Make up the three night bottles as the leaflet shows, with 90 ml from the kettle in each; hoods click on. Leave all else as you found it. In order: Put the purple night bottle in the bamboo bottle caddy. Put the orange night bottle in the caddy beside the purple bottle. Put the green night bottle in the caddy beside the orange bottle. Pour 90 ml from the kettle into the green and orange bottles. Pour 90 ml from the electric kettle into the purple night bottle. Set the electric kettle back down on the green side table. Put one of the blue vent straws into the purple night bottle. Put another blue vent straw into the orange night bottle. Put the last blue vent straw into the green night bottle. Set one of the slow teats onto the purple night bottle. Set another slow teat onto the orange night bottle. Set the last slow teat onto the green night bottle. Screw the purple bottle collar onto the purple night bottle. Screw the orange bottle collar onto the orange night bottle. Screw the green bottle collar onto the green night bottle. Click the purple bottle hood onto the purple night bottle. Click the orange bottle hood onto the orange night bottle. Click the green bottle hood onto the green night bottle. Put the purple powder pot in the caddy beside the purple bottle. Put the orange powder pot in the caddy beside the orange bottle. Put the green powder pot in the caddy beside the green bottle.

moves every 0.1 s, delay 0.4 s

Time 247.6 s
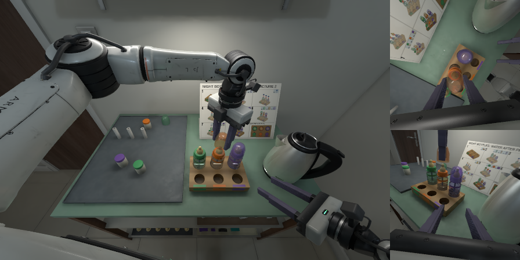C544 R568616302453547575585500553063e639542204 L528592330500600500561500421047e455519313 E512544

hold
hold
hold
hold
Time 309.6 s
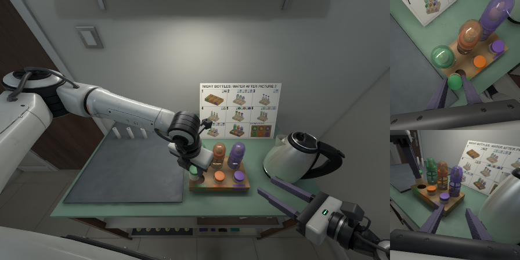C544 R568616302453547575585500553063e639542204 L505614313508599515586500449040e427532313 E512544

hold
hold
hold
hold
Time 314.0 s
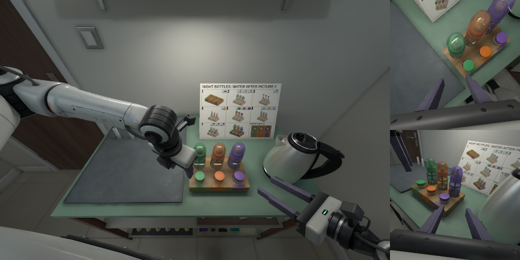C544 R568616302453547575585500553063e639542204 L490608311509598515586500449064e410529307 E512544

hold
hold
hold
hold
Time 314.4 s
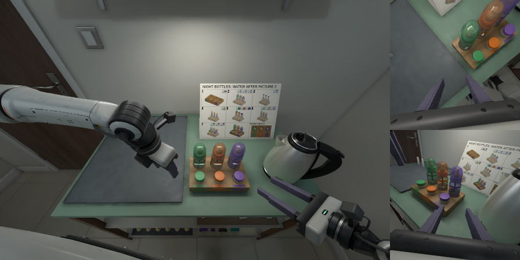C544 R568616302453547575585500553063e639542204 L479605310509598515586500449064e398529300 E512544

hold
hold
hold
hold
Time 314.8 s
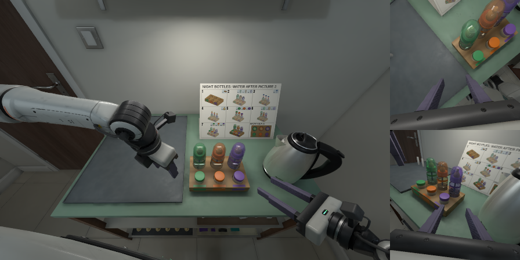C544 R568616302453547575585500553063e639542204 L479606310509599515586500449064e398529300 E512544

hold
hold
hold
hold
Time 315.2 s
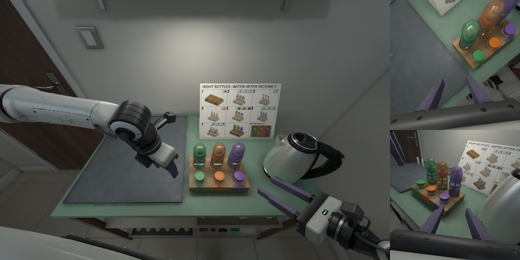C544 R568616302453547575585500553063e639542204 L479606310509599515586500449064e398529300 E512544

hold
hold
hold
hold
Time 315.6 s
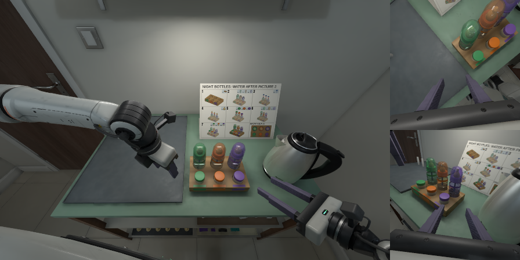C544 R568616302453547575585500553063e639542204 L479606310509599515586500449064e398529300 E512544

hold
hold
hold
hold
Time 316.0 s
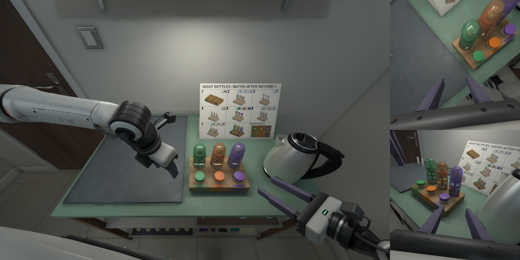C544 R568616302453547575585500553063e639542204 L479606310509599515586500449064e398529300 E512544

hold
hold
hold
hold
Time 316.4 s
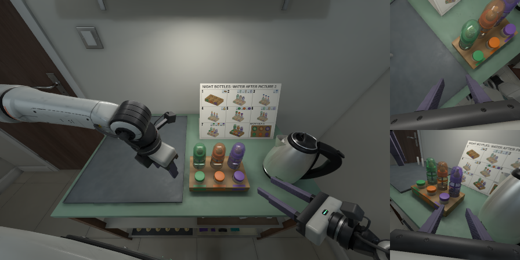C544 R568616302453547575585500553063e639542204 L479606310509599515586500449064e398529300 E512544

hold
hold
hold
hold
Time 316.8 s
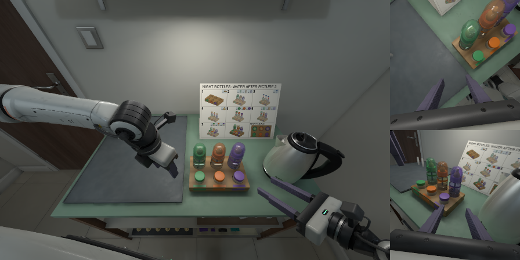C544 R568616302453547575585500553063e639542204 L479606310509599515586500449064e398529300 E512544

hold
hold
hold
hold
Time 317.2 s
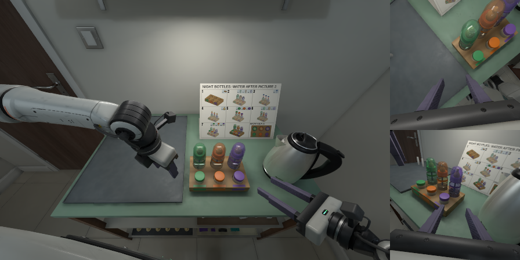C544 R568616302453547575585500553063e639542204 L479606310509599515586500449064e398529300 E512544

hold
hold
hold
hold
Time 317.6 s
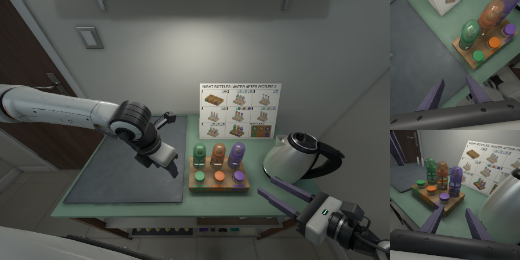C544 R568616302453547575585500553063e639542204 L479606310509599515586500449064e398529300 E512544

hold
hold
hold
hold
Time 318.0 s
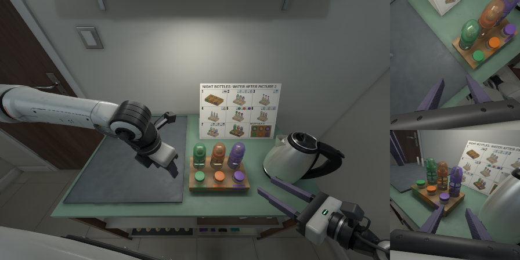C544 R568616302453547575585500553063e639542204 L479606310509599515586500449064e398529300 E512544

hold
hold
hold
hold
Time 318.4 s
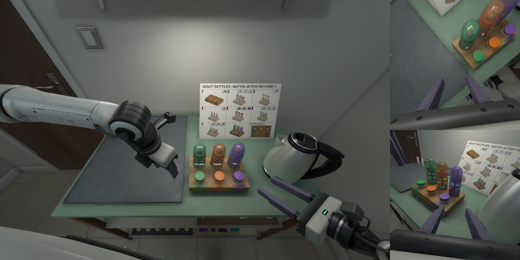C544 R568616302453547575585500553063e639542204 L479606310509599515586500449064e398529300 E512544

hold
hold
hold
hold
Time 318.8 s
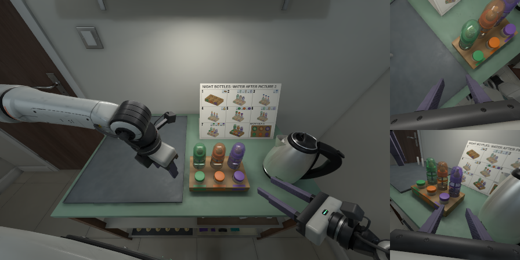C544 R568616302453547575585500553063e639542204 L479606310509599515586500449064e398529300 E512544

hold
hold
hold
hold
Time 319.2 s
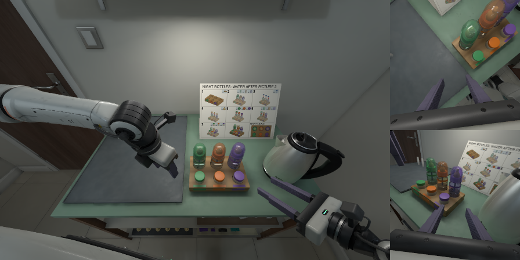C544 R568616302453547575585500553063e639542204 L479606310509599515586500449064e398529300 E512544

hold
hold
hold
hold
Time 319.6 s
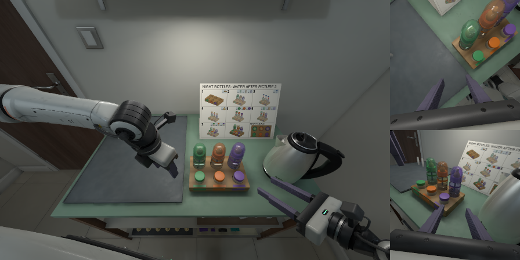C544 R568616302453547575585500553063e639542204 L479606310509599515586500449064e398529300 E512544

hold
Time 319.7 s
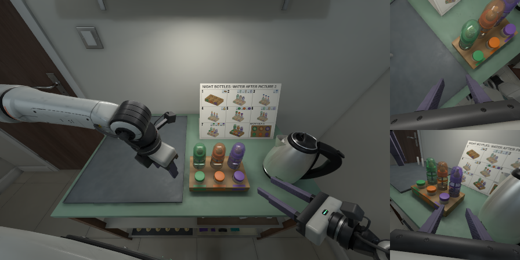C544 R568616302453547575585500553063e639542204 L479606310509599515586500449064e398529300 E512544

hold
hold
hold
hold
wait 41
done
